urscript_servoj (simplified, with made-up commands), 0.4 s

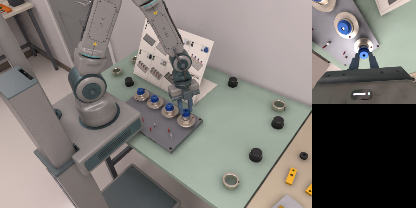R joints 20 25 -19 137 0 19 -98, 315 -229 96, -7 -12 -99, 87 -50 -1, 28. Torso joints 611. Base. Camera -251 -729 850, 47 56 -68, 68 -72 -12
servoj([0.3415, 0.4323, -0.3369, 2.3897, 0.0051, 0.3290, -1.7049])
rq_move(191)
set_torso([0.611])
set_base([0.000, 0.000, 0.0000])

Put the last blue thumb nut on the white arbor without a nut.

servoj([0.3495, 0.4407, -0.3316, 2.3949, 0.0070, 0.3151, -1.7082])
rq_move(255)
set_base([0.000, 0.000, -0.0001])
